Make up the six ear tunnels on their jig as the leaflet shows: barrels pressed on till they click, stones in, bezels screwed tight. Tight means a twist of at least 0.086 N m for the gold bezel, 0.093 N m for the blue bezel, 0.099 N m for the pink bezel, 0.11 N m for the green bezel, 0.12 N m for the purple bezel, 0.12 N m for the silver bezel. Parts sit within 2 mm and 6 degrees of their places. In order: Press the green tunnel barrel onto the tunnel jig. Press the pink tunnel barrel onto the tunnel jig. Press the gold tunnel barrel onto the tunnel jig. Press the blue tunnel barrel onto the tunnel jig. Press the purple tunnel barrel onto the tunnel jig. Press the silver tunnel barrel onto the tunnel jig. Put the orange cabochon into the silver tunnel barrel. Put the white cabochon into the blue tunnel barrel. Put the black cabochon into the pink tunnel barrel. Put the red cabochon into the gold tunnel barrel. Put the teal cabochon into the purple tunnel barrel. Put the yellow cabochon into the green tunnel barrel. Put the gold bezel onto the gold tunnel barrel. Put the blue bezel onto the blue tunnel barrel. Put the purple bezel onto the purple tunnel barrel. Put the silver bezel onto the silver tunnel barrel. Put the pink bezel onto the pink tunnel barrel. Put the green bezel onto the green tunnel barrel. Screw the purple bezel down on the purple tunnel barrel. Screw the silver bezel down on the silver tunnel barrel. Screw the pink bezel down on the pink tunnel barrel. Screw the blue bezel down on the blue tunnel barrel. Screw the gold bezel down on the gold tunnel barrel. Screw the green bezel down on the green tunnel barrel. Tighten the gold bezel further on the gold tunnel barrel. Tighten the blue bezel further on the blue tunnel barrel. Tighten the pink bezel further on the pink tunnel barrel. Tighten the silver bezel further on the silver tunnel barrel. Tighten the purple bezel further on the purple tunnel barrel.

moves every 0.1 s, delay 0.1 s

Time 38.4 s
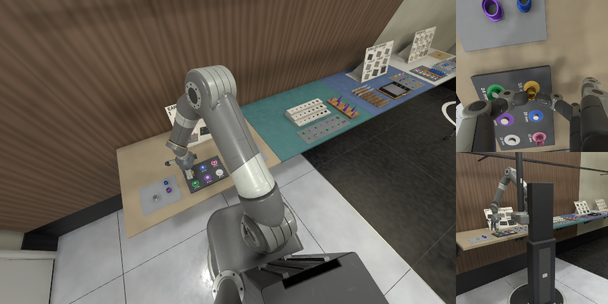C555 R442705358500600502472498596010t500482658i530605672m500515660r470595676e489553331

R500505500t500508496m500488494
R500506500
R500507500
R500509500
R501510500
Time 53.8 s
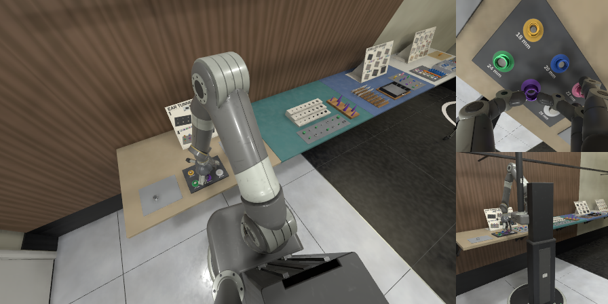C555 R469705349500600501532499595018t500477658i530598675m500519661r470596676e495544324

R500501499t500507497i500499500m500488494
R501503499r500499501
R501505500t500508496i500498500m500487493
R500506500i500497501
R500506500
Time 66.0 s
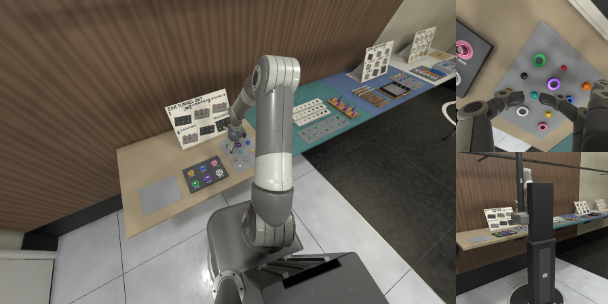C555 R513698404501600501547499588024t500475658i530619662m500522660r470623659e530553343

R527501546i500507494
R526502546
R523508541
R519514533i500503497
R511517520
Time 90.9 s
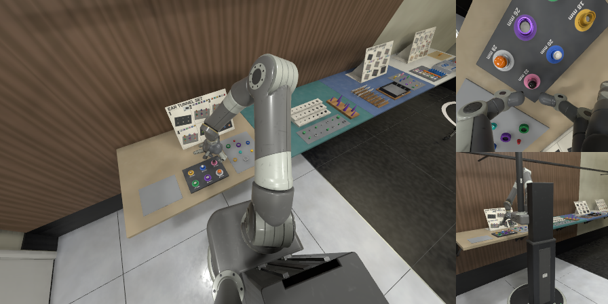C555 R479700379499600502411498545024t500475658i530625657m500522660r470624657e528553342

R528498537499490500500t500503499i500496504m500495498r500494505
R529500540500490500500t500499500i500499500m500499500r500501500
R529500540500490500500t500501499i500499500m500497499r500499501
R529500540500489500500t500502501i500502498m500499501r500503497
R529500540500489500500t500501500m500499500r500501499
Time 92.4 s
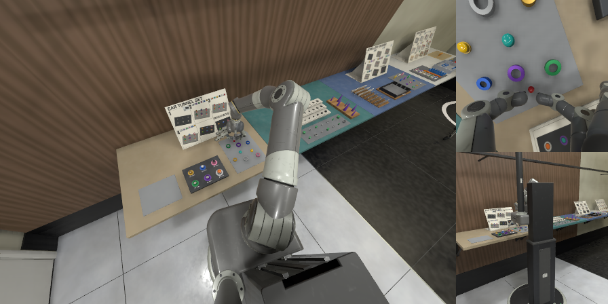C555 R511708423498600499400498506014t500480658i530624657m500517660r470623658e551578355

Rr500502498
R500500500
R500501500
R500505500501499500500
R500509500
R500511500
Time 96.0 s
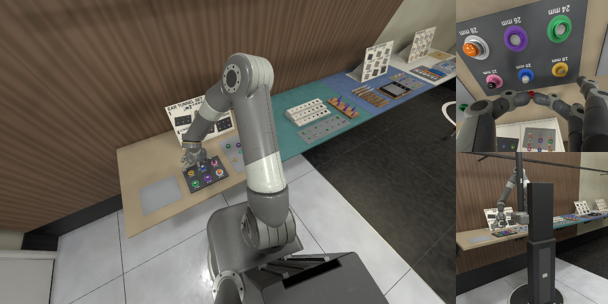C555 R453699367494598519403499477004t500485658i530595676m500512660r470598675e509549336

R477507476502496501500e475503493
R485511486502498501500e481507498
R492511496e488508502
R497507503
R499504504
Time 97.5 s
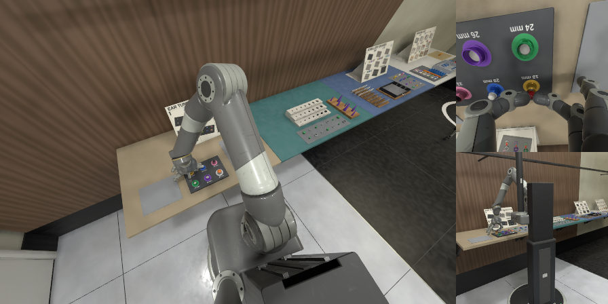C555 R441706358491597523405498470004t500485658i530595676m500512660r470598675e496553334

hold
R500501499496500499500
R501501499492501497500
R501501501488501496500
R500502501486500496500
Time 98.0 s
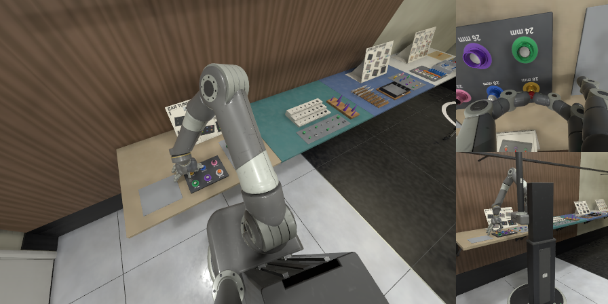C555 R442706357493598518404499471004t500485658i530595676m500512660r470598675e498554337

R499502502488500497500
R499502501492500498500
R500501501
R500501501499500500500t500503499m500496498
R500500501t500501500m500499500
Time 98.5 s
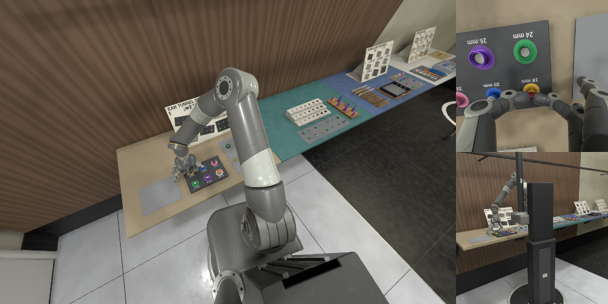C555 R441707357499600500404499471004t500485657i530595676m500512660r470598675e506562346

R500499501t500499500m500501500
Rt500498500m500502500
Rt500496500m500504500
Rt500494500i500504498m500507500r500503498
Rt500494500i500516491m500507500r500514491
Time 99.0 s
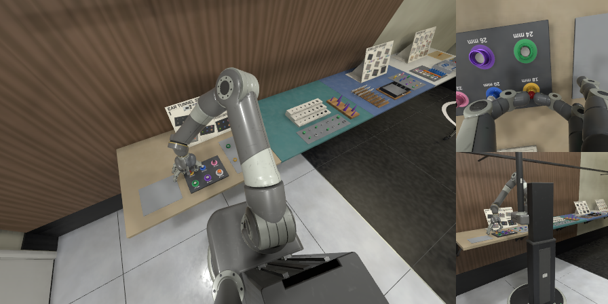C555 R441707357498600500404498471007t500483658i530595676m500514660r470598675e506563347

Ri500520489r500520487
Ri500520488r500519487
Ri500515489r500514490
R499500500i500510492r500508493
Rt500505501i500507494m500496500r500505495
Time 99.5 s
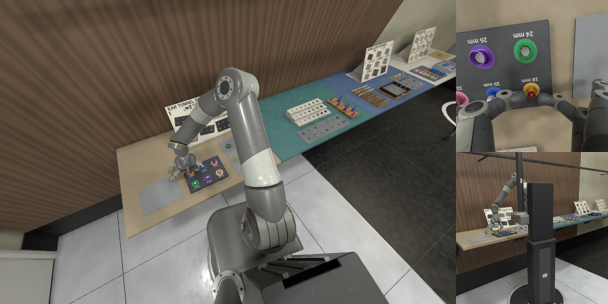C555 R441707357498600500404498471019t500478657i530618663m500520660r470619661e506563347

Rm500495500
Rt500505500m500495500
Rt500504500m500495500
Rt500503500m500495500
Rt500503500m500495500
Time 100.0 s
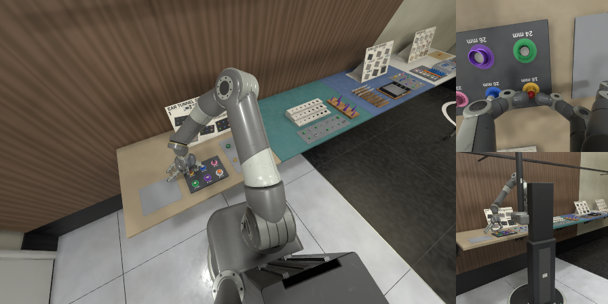C555 R441707357498600500404498471010t500482658i530624657m500515660r470624657e506563347

Rt500504500m500495500
Rt500499500m500495500
Rt500501498m500498498r500500501
Rt500503497i500497503m500495496r500498503
Ri500493506r500493506
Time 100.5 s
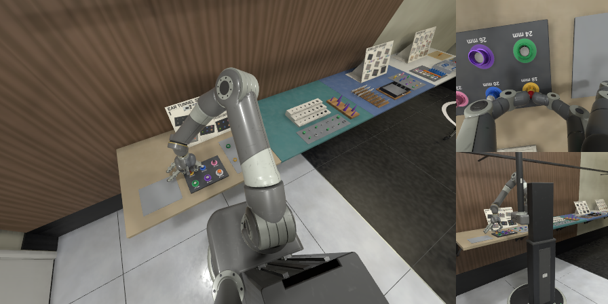C555 R441707357498600500404498471004t500484658i530624657m500511660r470625656e506563347

Rt500504498i500491508m500494497r500493506
Ri500492506r500492506
Ri500492506r500492506
Ri500493505r500492506
R500499500r500492505
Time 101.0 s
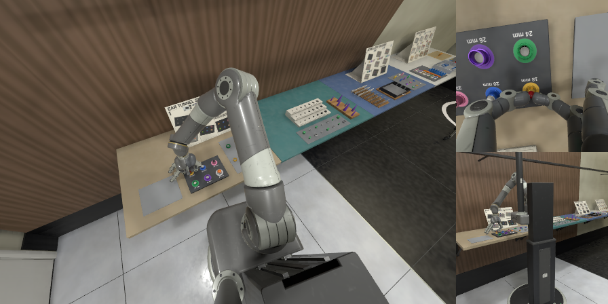C555 R441707357498600500404498471004t500484658i530610669m500511660r470614665e506563347

Rr500492505
Ri500501499r500492505
R501500500r500492505
Rr500492505
R501501500
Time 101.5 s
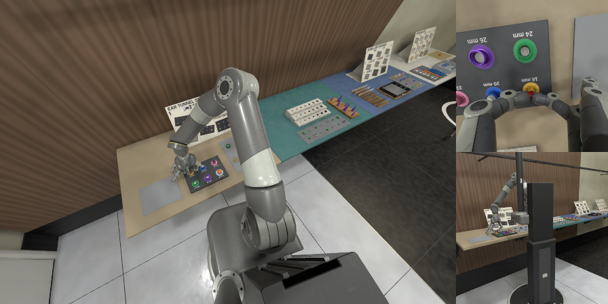C555 R441706357498600500404498471004t500484658i530604673m500511660r470602673e506562346

R501502500
R501502500
R500502500t500504498r500500499
R499502500t500503499i500504498m500495498
R499501500t500501499i500501499m500498499r500501500
Rt500499500i500499500m500501500r500501500
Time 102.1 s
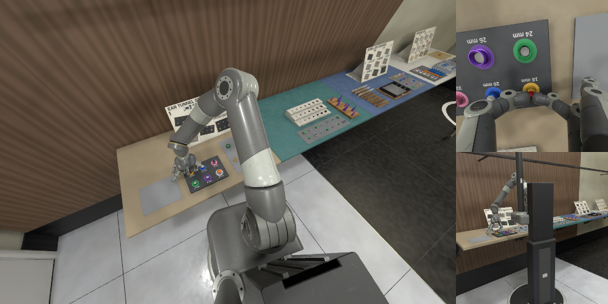C555 R441707357498600500404498471004t500484658i530604673m500511660r470598675e506563347

Rt500498500i500499501m500502500
R500500500t500496500m500504500
Rt500495500m500505500
Rt500494500i500510493m500508500r500513493
Rt500496500i500511492r500519488
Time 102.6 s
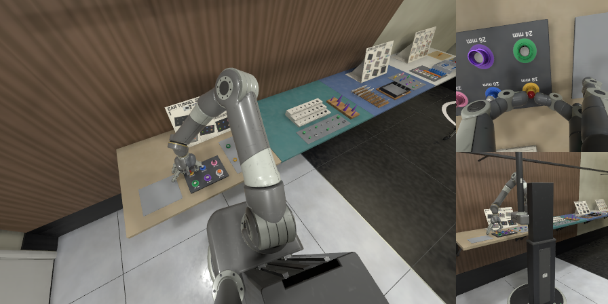C555 R441707357498600500404498471012t500480658i530604673m500515660r470599675e506563347

Rt500498500i500516488r500518488
Ri500512491r500509493
R500497500i500510492r500506495
R500493500i500506495r500506495
R500489500r500507494
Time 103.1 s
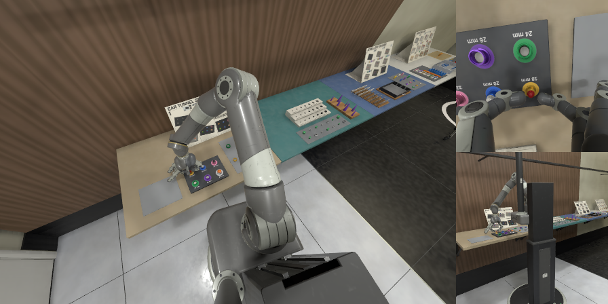C555 R441706357498600500404498471020t500477658i530623659m500520660r470618662e506562346

R502486500t500498500m500502500
R511485505500499500500
R521487511500497500500
R532492517499496500500
R540497520499495500500
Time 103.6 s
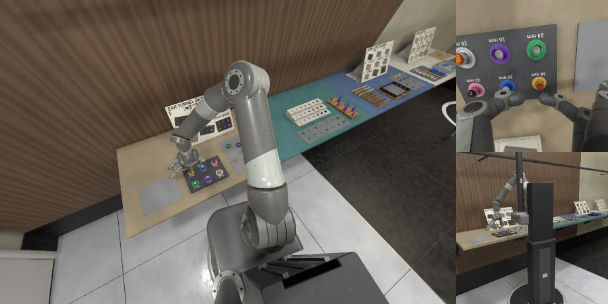C555 R448699361498600500405498468023t500475658i530624657m500522660r470624657e512557344

R544500522500495500500e535498503
R544500522500495500500
R544500522500495500500
R544500522500495499500
R544500522500495499500
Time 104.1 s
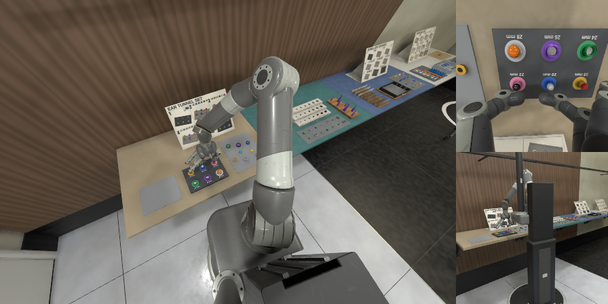C555 R472699373498600499409498458024t500475658i530624657m500522660r470624657e531556345

R543500522500495500500
R543500522500495500500
R544500522500495499500e530505497
R544500522500495499500
R544501521500495500500
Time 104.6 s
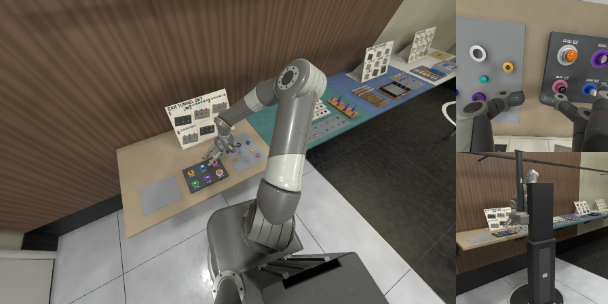C555 R497698385498600499414498449024t500475658i530624657m500522660r470624657e548556343

R543501522500495500500
R541503521500495500500
R536509518500496500500
R529516514500497499500
R516517509501498499500
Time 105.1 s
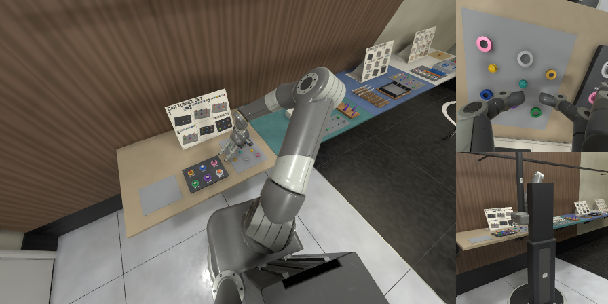C555 R519701396498600498419497441024t500475658i530624657m500522660r470624657e562561342

R505515503
R500511501
R498507502
hold
hold
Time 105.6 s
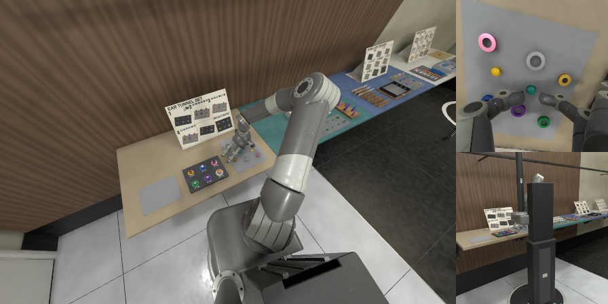C555 R521708398499600499420498440024t500475658i530624657m500522660r470624657e563566345

hold
hold
R499505500
R498510500
R499511500e502509505
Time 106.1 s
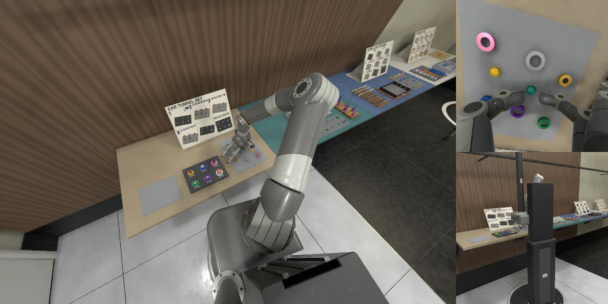C555 R521709398499600499420498440024t500475658i530624657m500522660r470624657e563567345

R499510500t500505500m500496500
R500507500t500506500m500495500
R500504500m500495500
Rt500504500m500495500
Rt500503500m500495500
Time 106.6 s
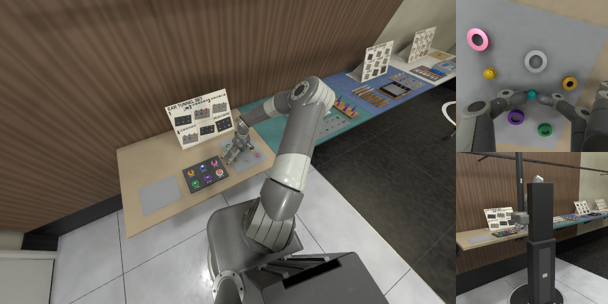C555 R521713398499600499420498440014t500480658i530624657m500518660r470624657e563570347

Rt500499499m500498498
Rt500501498i500497503m500495497r500497503
Ri500494505r500493506
Rt500503499i500492507r500492507
R500499500i500493506m500496499r500493506
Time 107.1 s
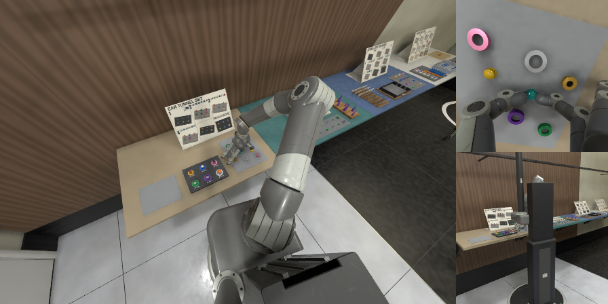C555 R521713398499600499420498440012t500480657i530620661m500516659r470620661e563570347

R500495500i500493505r500495504
R499489499i500496503m500495499r500496503
R497477496500499500500t500504499i500496503m500494498r500496503
R493468492500498501500t500504498i500493505r500495503
R482471482501495501500
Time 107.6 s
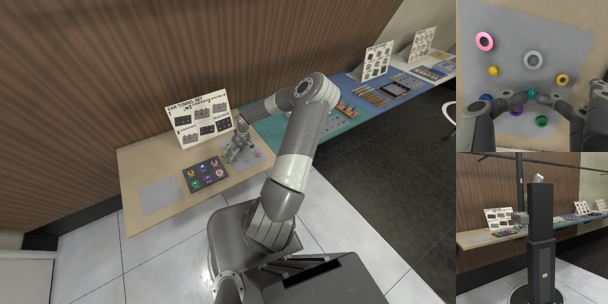C555 R520706397498600499420498440011t500481658i530613667m500515660r470613667e563566345

R471481471502493502500i500497502m500494497r500496503
R465491467502492502500i500499500r500493504
R464497465502491502500e486487495
R464500464502491503500i500498501r500497502e486490497
R465500464502491503500i500494503r500497502e482490497
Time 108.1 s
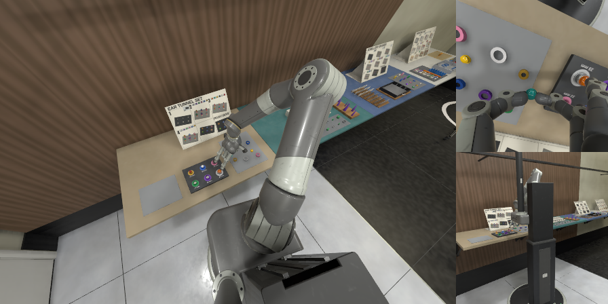C555 R502698380495600503430499428011t500481658i530607671m500515660r470603673e557555338

R464500464502491503500e479490498
R464500465502491503500i500495503r500499500
R464500465502491503500i500495502
R465500465501492503500r500500499
R466501466501492503500i500497501r500497501
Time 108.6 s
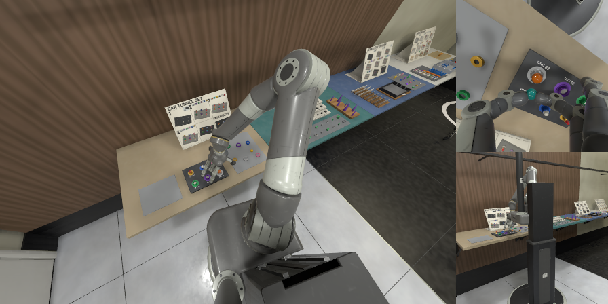C555 R482699361489599506443499418011t500481658i530599675m500515660r470603673e543549337

R469503469501492503500i500497501r500495502
R477507477501494503500i500497501r500494503e478501502
R486511486500496502500
R492510494
R495508500
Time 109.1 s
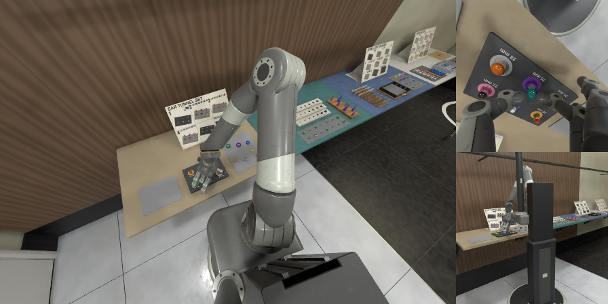C555 R469702348484599506453498412011t500481658i530595676m500515660r470596676e529548338

R496505502
R498503501
hold
R500500500
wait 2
R500502501
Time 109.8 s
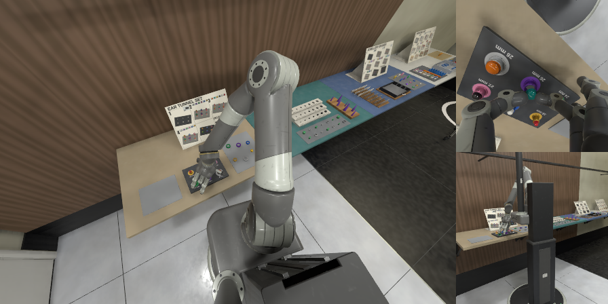C555 R468704348484599506453498412011t500481658i530595676m500515660r470595676e527550340

R500504501
R501504501
R502503500501500500500
hold
R501500499500500500500
